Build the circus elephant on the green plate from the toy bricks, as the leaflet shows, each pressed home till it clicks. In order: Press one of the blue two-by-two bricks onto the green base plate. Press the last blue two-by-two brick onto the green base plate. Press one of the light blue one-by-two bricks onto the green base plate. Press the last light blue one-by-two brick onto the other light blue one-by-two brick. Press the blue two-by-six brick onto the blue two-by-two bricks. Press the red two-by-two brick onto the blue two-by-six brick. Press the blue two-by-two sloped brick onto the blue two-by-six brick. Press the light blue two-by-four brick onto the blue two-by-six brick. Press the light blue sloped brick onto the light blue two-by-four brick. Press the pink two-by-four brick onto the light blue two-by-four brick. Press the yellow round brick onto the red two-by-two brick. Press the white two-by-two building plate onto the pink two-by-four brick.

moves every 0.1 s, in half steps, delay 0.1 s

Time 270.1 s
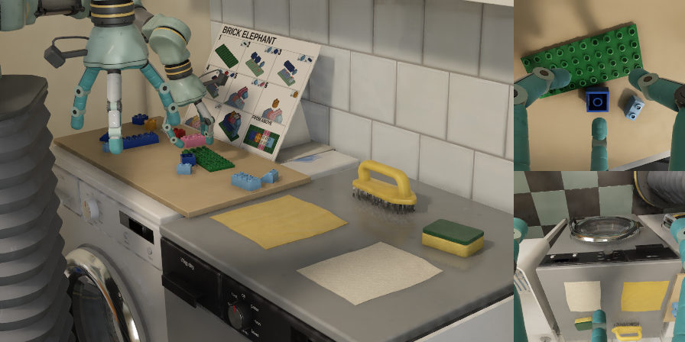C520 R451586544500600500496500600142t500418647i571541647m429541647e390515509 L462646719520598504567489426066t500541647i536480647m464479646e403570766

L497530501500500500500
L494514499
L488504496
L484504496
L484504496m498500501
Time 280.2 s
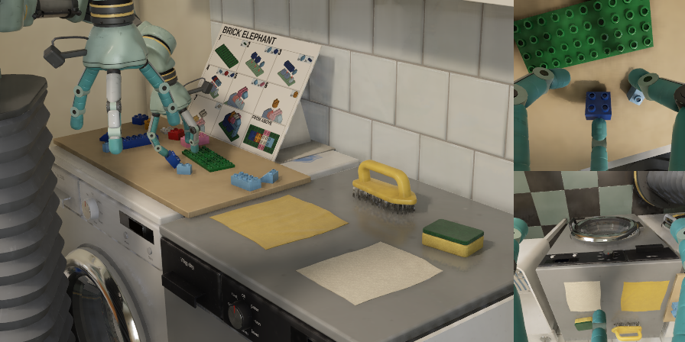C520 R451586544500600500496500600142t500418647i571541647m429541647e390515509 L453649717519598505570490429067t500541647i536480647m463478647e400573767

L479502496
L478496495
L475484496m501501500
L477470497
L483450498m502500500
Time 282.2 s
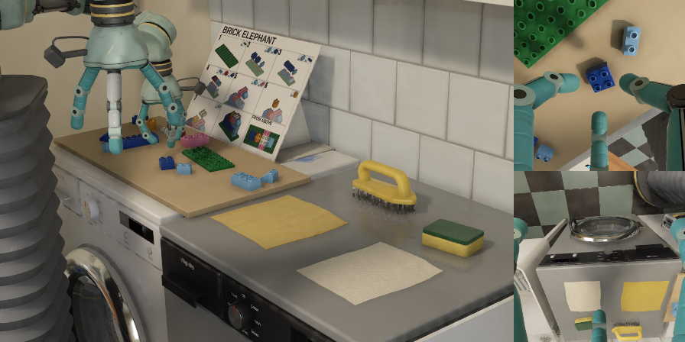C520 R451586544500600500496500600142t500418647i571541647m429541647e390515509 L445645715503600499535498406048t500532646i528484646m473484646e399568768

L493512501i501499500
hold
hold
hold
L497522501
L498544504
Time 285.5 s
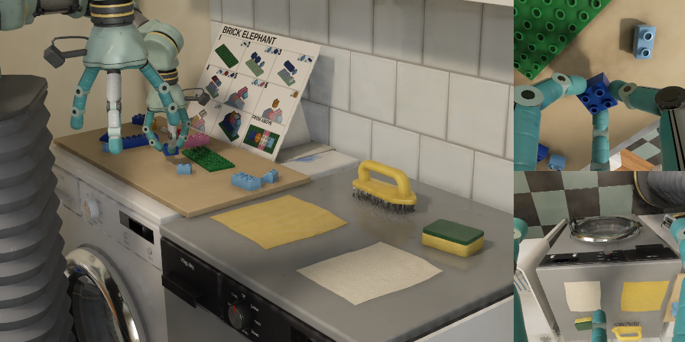C520 R451586544500600500496500600142t500418647i571541647m429541647e390515509 L448649719500600501531501405027t500519644i522489645m480490645e400570767

L571492586505474503500i470512483m529510484
L561504574506478501500
L546512560504482500500
L527516539503488499500
Lt500487493i470512482m530510483
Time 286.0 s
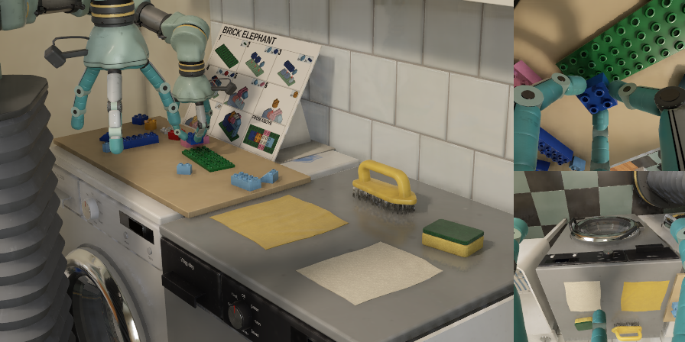C520 R451586544500600500496500600142t500418647i571541647m429541647e390515509 L460648734498600504545504411027t500518644i521489645m480490645e403568766

hold
hold
hold
L500510500502500501500
L503522499502498501500t500488494i469512481m530509482
L503528499
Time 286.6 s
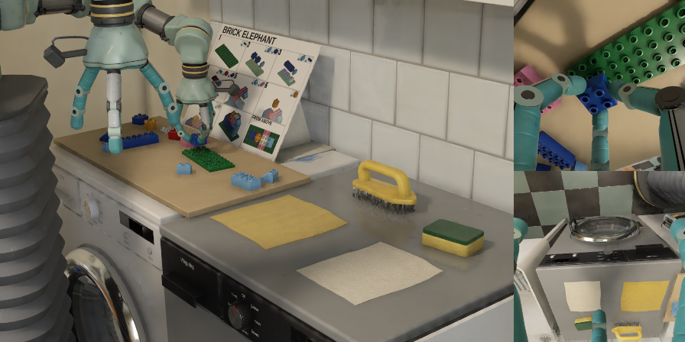C520 R451586544500600500496500600142t500418647i571541647m429541647e390515509 L461650736498600504547505412027t500518644i521489645m480490645e403569765

L501526498
Li469511482m531509482
hold
Li469510482m530509483
hold
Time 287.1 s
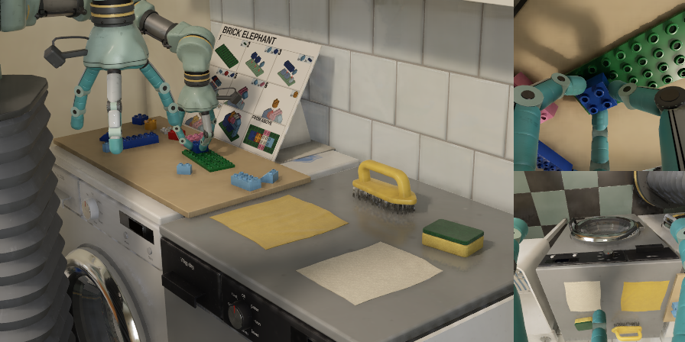C520 R451586544500600500496500600142t500418647i571541647m429541647e390515509 L462654736498600505547505412027t500518644i522489645m481490645e405571764

Lt500489495
hold
L497500501
L496496503
hold
L494500504
L495502502
Lt500490496m531508483
hold
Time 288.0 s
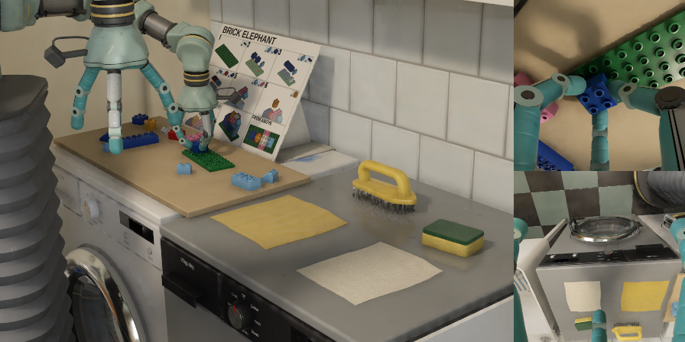C520 R451586544500600500496500600142t500418647i571541647m429541647e390515509 L462654736498600505547505412027t500518644i522489645m481490645e404571764

hold
Li469509482
hold
Lt500491496
L496498500i468509482m531507483
L494496499
L494498499500498500500
L496500500
L497502501
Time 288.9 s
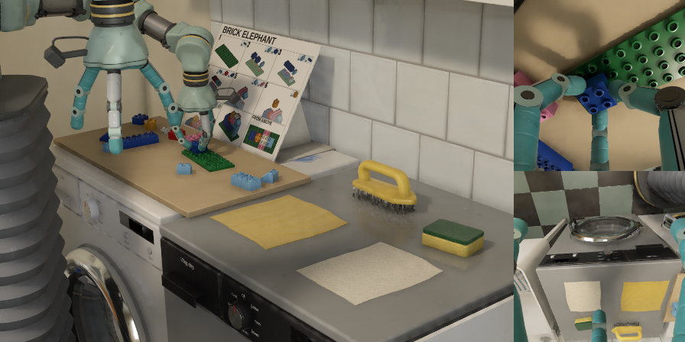C520 R451586544500600500496500600142t500418647i571541647m429541647e390515509 L461654736498600505547505412027t500519644i521488645m481489645e404571764

Lt500492496
Lm531507483
hold
Lt500492497i468509481
hold
L497504501m531506483
L497508501i468508481
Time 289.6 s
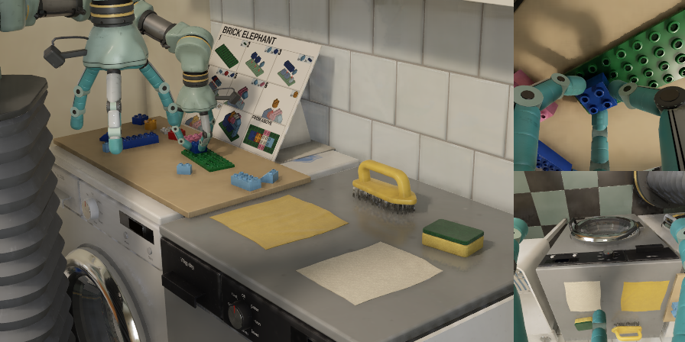C520 R451586544500600500496500600142t500418647i571541647m429541647e390515509 L461654736498600505548505412027t500519644i521489645m481489645e404572765

L497514501t500493497e507502495
L497520501
L497520501
hold
hold
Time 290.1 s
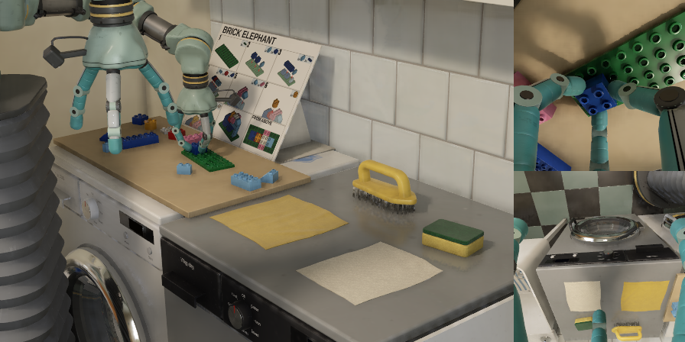C520 R451586544500600500496500600142t500418647i571541647m429541647e390515509 L461656736498600505548505413027t500518644i521488645m481489645e404571764

Lt500494498i467508482
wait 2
L496508503t500497499i483506493m516506494
L496504503t500501500i500501500m501500500
L496500503t500502500i501499500m499499500
L497494501t500503500i502499500m498498500
L497486501t500504500i502498500m498498500
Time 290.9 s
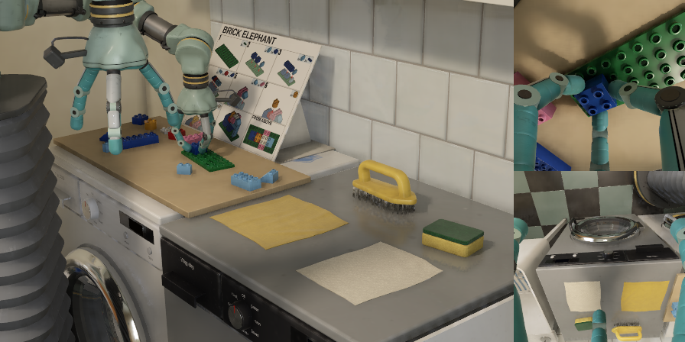C520 R451586544500600500496500600142t500418647i571541647m429541647e390515509 L461656736498600505548505412030t500519644i523488645m479489645e405571764

L496474503t500511501i506495500m494496500
L492454507t500511502i506495501m494496501
L485438520500496500500i504497501
L471432548500490500500t500504501i501500501m497498501
L453438579498484499500t500502501i500500501
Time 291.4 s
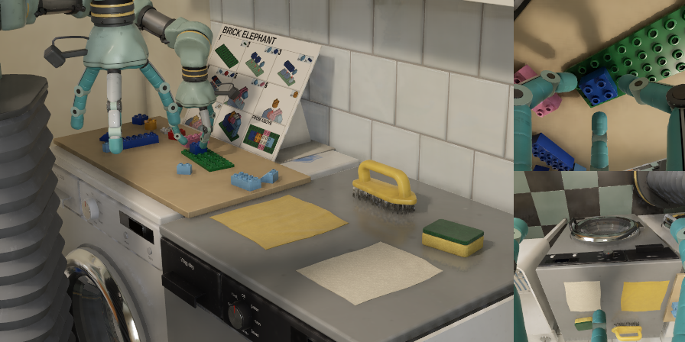C520 R451586544500600500496500600142t500418647i571541647m429541647e390515509 L461650737498600505548505413049t500531646i529483646m472484646e403569766

L434454606498480499500t500502501
L424470618496478498500
L418484624498476499500
L420492625498476499500
L423498624498476499500
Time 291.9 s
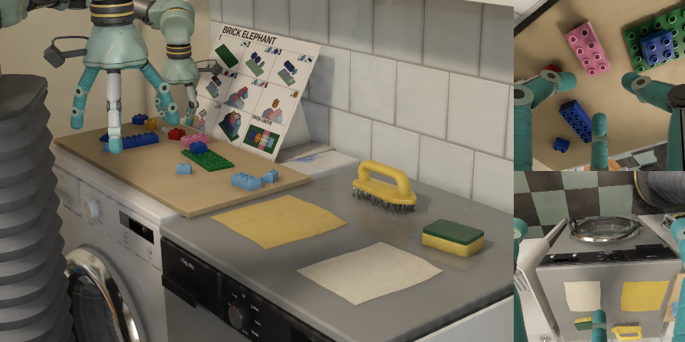C520 R451586544500600500496500600142t500418647i571541647m429541647e390515509 L449642756498600503559503419051t500534647i530483647m471483646e385565774

L425502623498476499500
L424506621498476499500
L425506619498476499500
L423508620499474497500
L422510622499474497500
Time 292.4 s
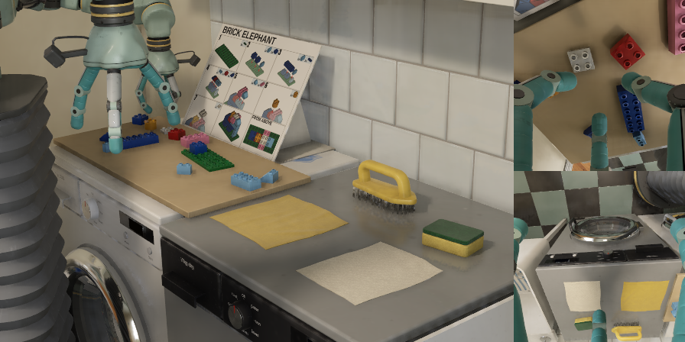C520 R451586544500600500496500600142t500418647i571541647m429541647e390515509 L435643780499600501572502430051t500534647i530483647m471483646e367566779

L422514622499476497500
L427516615499478497500
L440520595499482497500
L455520569501486498500
L473514540
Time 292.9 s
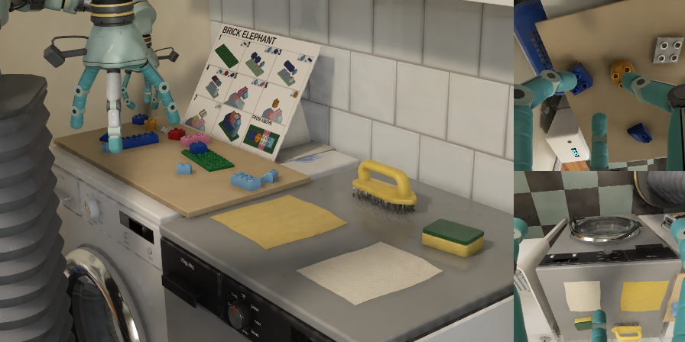C520 R451586544500600500496500600142t500418647i571541647m429541647e390515509 L420646804500600500582500443051t500534647i530483647m471483646e357566780

hold
hold
L498498499500500500500
hold
hold
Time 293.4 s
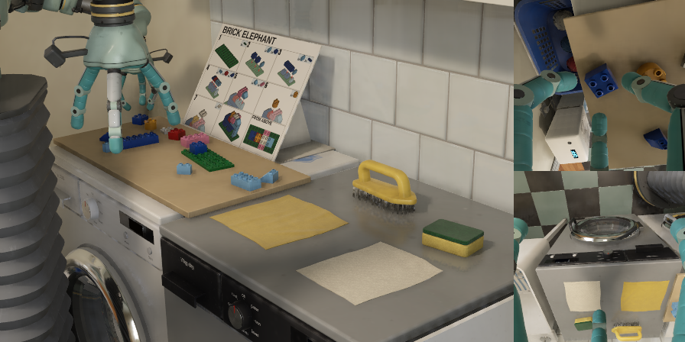C520 R451586544500600500496500600142t500418647i571541647m429541647e390515509 L417648809501600500584499446051t500534647i530483647m471483646e357567780

hold
L496516495
L491534495
L489546495
L493540496
L495526497
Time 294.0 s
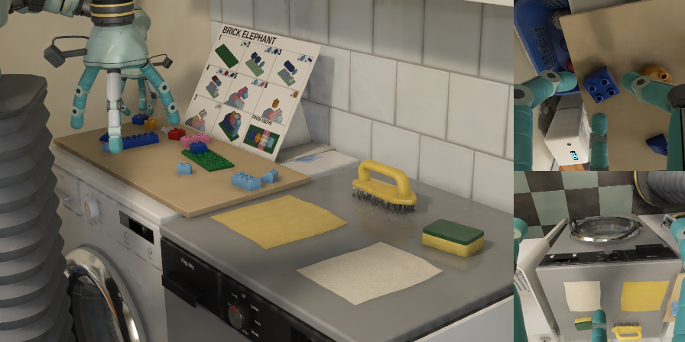C520 R451586544500600500496500600142t500418647i571541647m429541647e390515509 L417652809500600500584499445052t500534647i530483647m471483646e358567779

hold
hold
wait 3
L499496497
L500496496
hold
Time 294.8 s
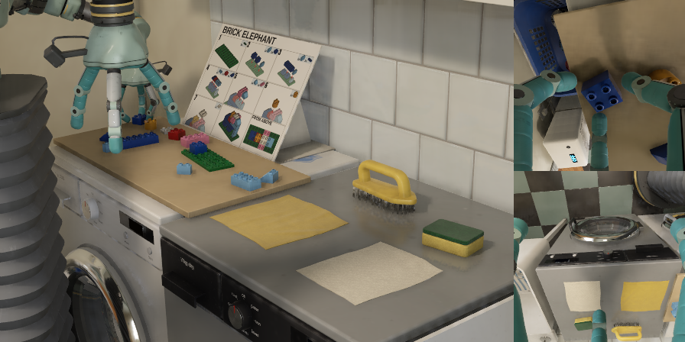C520 R451586544500600500496500600142t500418647i571541647m429541647e390515509 L416656809500600500584499446052t500534647i530483647m471483646e359568779

hold
hold
hold
Lt500491500i493504500m507504500
Lt500488500i490506500m510506500
Lt500489500i490506500m510506500
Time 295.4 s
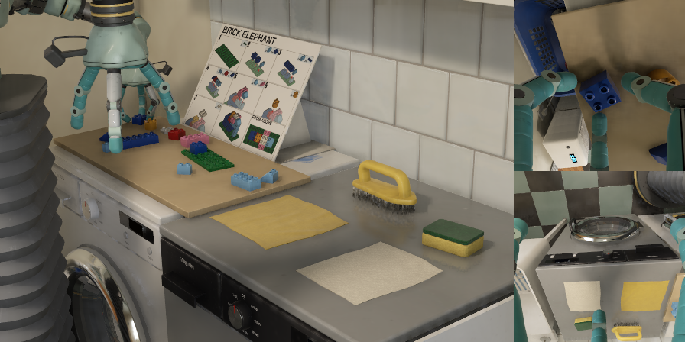C520 R451586544500600500496500600142t500418647i571541647m429541647e390515509 L416656808501600500584499446048t500532647i528484647m472484646e359568779

Lt500494498i492504498m507504498
Lt500487494i483510491m517509491
Lt500480489i474515484m526514484
Lt500483491i475513485
Li473512485m526512485
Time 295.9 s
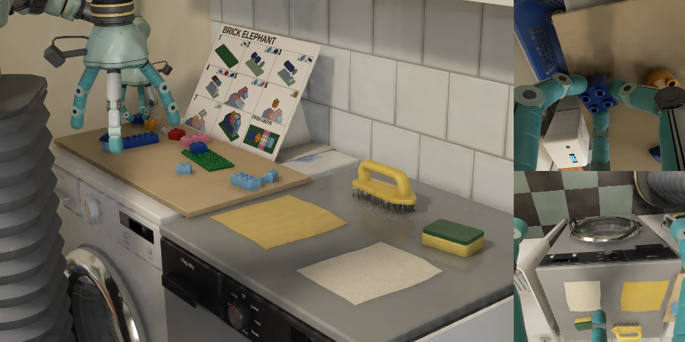C520 R451586544500600500496500600142t500418647i571541647m429541647e390515509 L416656808501600500584499446027t500519644i521490646m479490645e359568779

Lt500485493i472512484m527512484
hold
Li472511483
Li471511483m528512483
L499492497
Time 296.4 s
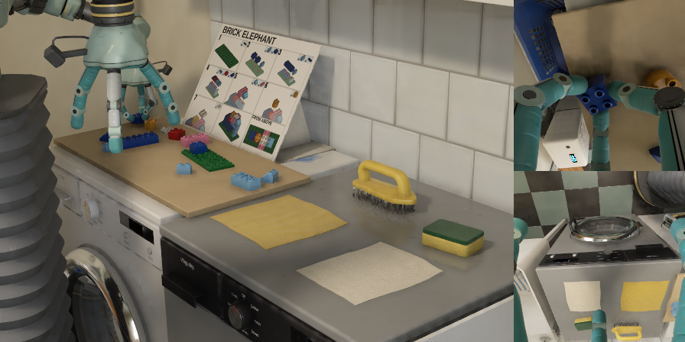C520 R451586544500600500496500600142t500418647i571541647m429541647e390515509 L416656808501600500584499446026t500518644i521490645m480490645e359568779

L499480497
L503464490
L516446468502504501500i471511483m529511483
L531436440501508503500
L548442410501514503500
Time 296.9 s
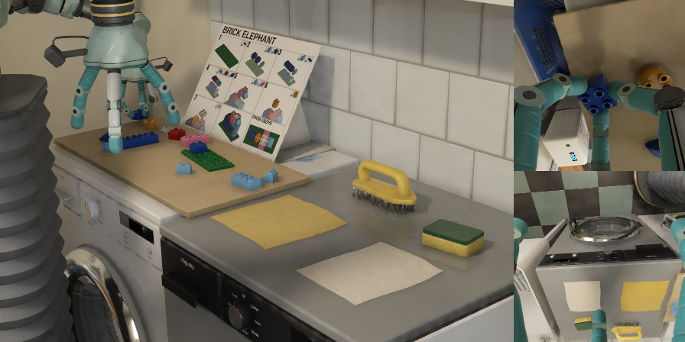C520 R451586544500600500496500600142t500418647i571541647m429541647e390515509 L417652807500600500584500445026t500518644i521490645m480490645e357567780

L558456392501518503500
L565470383502520501500
L568478382502520501500t500487493i470510483m530510483
Re504502502 L568482382502520501500e564494493
L568486380501520503500
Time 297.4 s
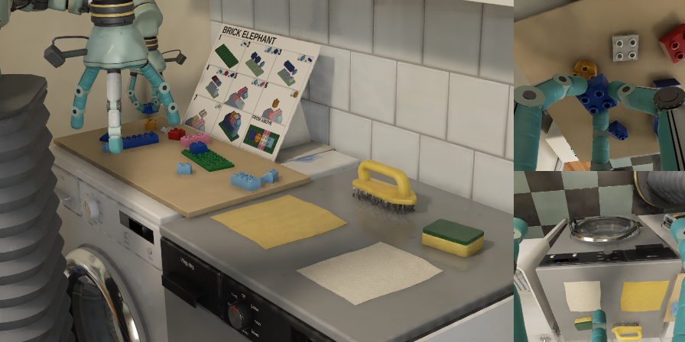C520 R451586544500600500496500600142t500418647i571541647m429541647e390515509 L428644788499600501577501436026t500518644i521489645m480490645e361566779

L567486379501522503500
L567488379501522503500
L568490380502520501500t500488494i469510482m531510482
L572492382502520501500
L574494383502520501500
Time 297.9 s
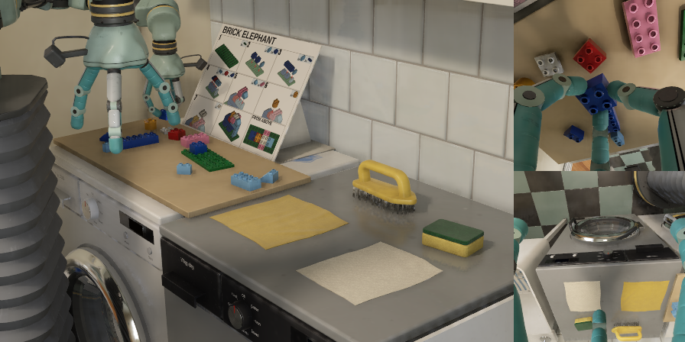C520 R451586544500600500496500600142t500418647i571541647m429541647e390515509 L442642764498600502567503426026t500518644i521489645m480490645e377565777

L574494383502522501500
L575498381502522501500
L574502383502520501500
L570512385502520501500t500489495i470509482m531509482
L564522393502518501500
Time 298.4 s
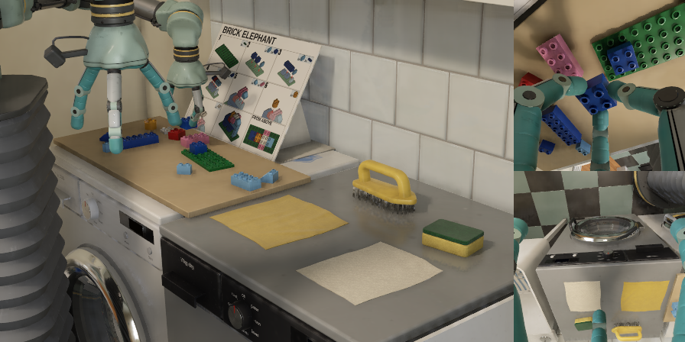C520 R451586544500600500496500600142t500418647i571541647m429541647e390515509 L457642741497600504556505417026t500518644i521489645m480490645e398565769

L547534418501514498500
L529540448
L512532477t500490495i469509482
L502518492
L498506499
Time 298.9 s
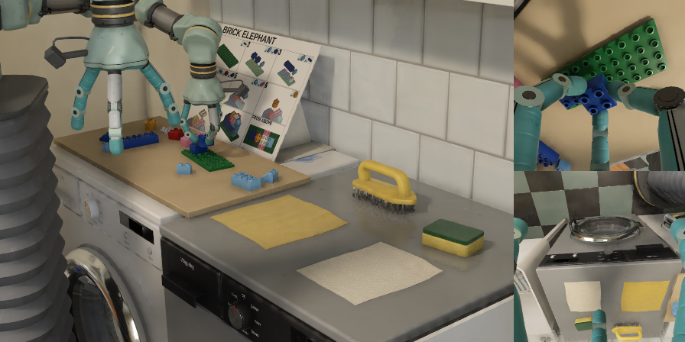C520 R451586544500600500496500600142t500418647i571541647m429541647e390515509 L467648726498600506548506413026t500518644i521489645m480490645e411568759

hold
Lt500491496m531508482
hold
Li469508482
hold
L496498503
hold
Lt500492496
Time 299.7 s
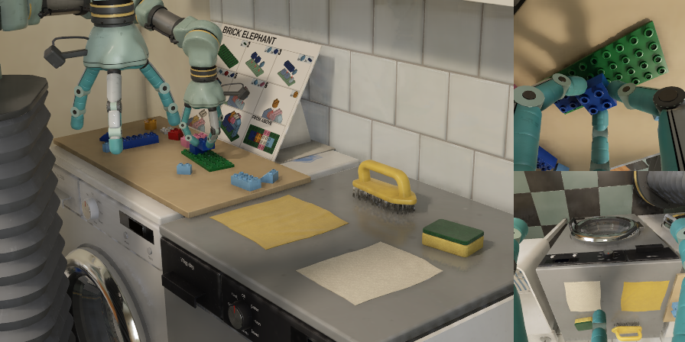C520 R451586544500600500496500600142t500418647i571541647m429541647e390515509 L467649726498600505548506413027t500518644i521489645m480489645e411569759

hold
Lm531507482
Lt500492497
Li468507482
L498504499500502500500
L500518500499502502500t500493497
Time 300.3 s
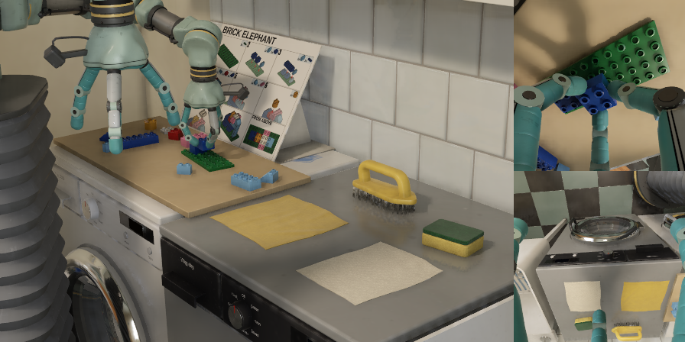C520 R451586544500600500496500600142t500418647i571541647m429541647e390515509 L467649726498600505548506413027t500518644i521489645m480489645e411569759

L501526498i469507483m531507483
L501528498499502502500t500494497m531506483
L499518497i470506483m530506483
L499510497t500495498
L498502499
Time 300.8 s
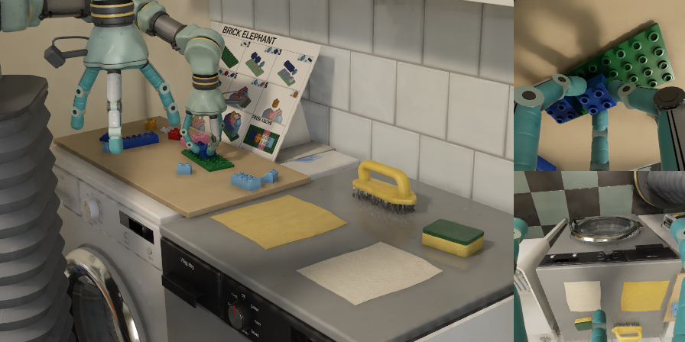C520 R451586544500600500496500600142t500418647i571541647m429541647e390515509 L467654726497600505547506412027t500518644i521489645m480489645e412571758

Li469506483m531506483
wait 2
L498504499
L500512500
L498518499
L498520499
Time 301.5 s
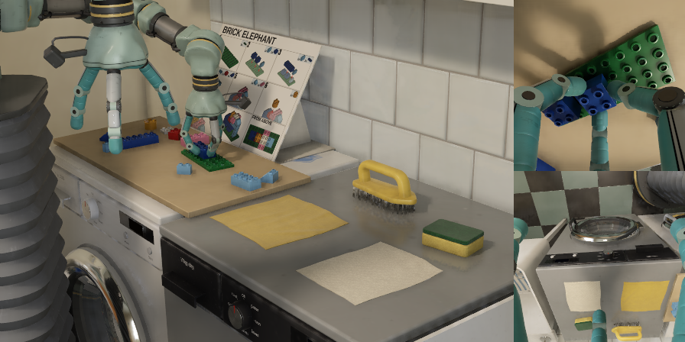C520 R451586544500600500496500600142t500418647i571541647m429541647e390515509 L467655725497600505547506412027t500517644i520488645m480489645e413572758

L498520499t500496498
hold
Lm532507483
L497514501t500496499i468508483m532508483
Lt500486492i474516485m526515485
hold
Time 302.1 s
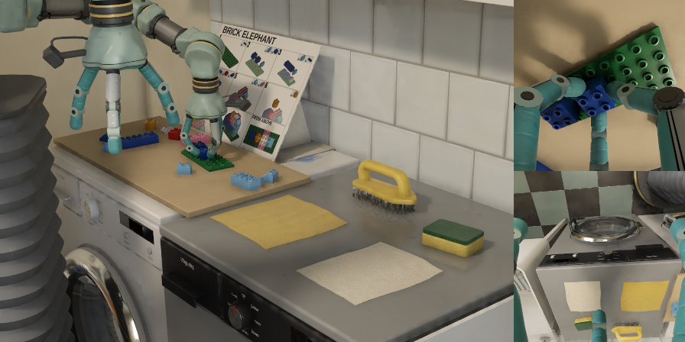C520 R451586544500600500496500600142t500418647i571541647m429541647e390515509 L467656725497600505547506412027t500516644i520488645m480488645e413573757

L497510501t500493496i486508494m514508494
L496500503t500502501i499497500m501498500
L496492503t500504502i501496501m500497501
L498490504t500505502i502496500m499496500
L498486504t500506501i502496500m498496500
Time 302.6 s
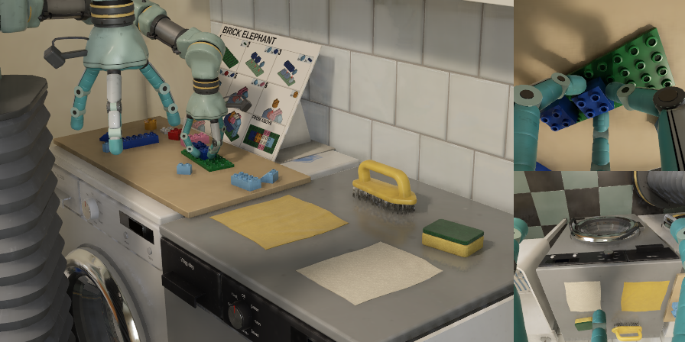C520 R451586544500600500496500600142t500418647i571541647m429541647e390515509 L468656725497600505547506412028t500516643i522489645m478489645e413573757

L497480501t500512502i505495500m495495500
L493468501500502500500t500511502i506496501m494496501
L485454503500506500500t500508502i504498501m496498501
L463446510500520500500t500504501i501500501m499500501
L433442522498538499500t500503501
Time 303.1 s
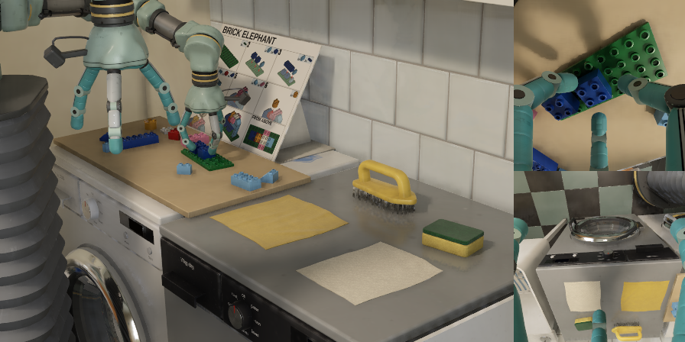C520 R451586544500600500496500600142t500418647i571541647m429541647e390515509 L467651726497600505545506411048t500530646i528483646m472483646e412571759

L402452533498556499500
L385466540496568498500
L373478545496572500500
L370486548496574500500
L366490546496574503500
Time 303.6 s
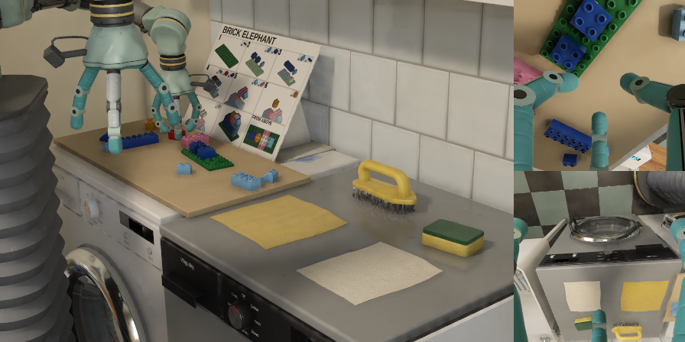C520 R451586544500600500496500600142t500418647i571541647m429541647e390515509 L448643732500600504508504400048t500532647i528484646m472484646e396565770

L368496547497574501500
L370500548496574503500
L373500550496574503500
L375502550496572503500
L379506548496570503500
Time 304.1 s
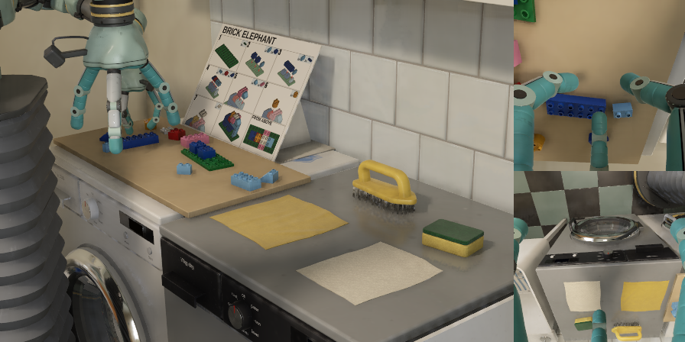C520 R451586544500600500496500600142t500418647i571541647m429541647e390515509 L422643742501600501458501409048t500532647i528484646m472484646e368565779

L397516539499560502500
L424526526499544502500
L455526513499528502500
L479518505
L492508503
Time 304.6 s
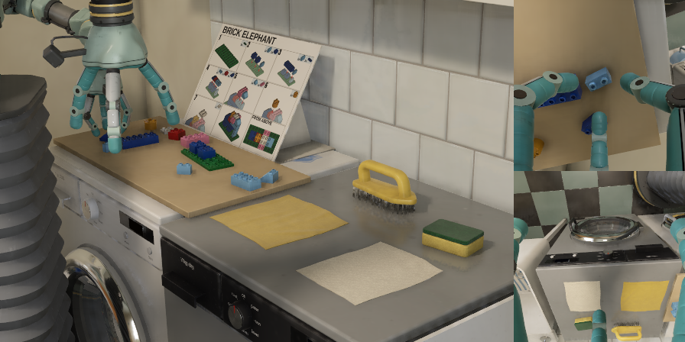C520 R451586544500600500496500600142t500418647i571541647m429541647e390515509 L405647749500600500430500428048t500532647i528484646m472484646e346567779

hold
hold
hold
L496520498t500497500i497502500m503502500
L496542498t500495498i494504498m506504498
